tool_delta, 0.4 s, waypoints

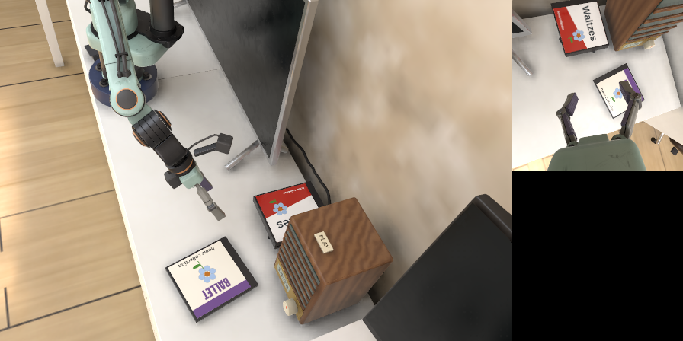R 1 702 453, 50 86 -5, 33 -25 -91, 69. Camera 850, 9 80 60, 99 -12 0

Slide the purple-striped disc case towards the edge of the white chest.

R473525539487512536499
